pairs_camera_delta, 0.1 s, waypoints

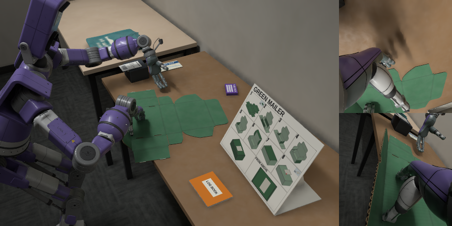R -160 60 1725, 8 81 59, 18 -59 79, 96, tips 16 -8 123, 21 106 124, 4 106 125, -13 107 122. L -19 -185 1925, 56 63 -54, 7 -69 -72, 96, tips 15 12 123, 21 -106 124, 4 -106 125, -12 -107 122. Base. Camera 1818, -7 -82 -57

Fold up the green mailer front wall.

R: position x=+1 y=+0 z=+0 grip=-1 thumb thumb_x=+0 thumb_y=+0 thumb_z=+1 middle middle_x=+0 middle_y=+1 middle_z=+1 ring ring_x=+0 ring_y=+0 ring_z=+0 | L: position x=+0 y=+0 z=+0 rotation rx=+0.2 ry=+0.4 rz=+0.5 thumb thumb_x=+0 thumb_y=+0 thumb_z=+0 middle middle_x=+0 middle_y=+0 middle_z=+0 | base forward=+0 left=+0 turn_left=+0.0
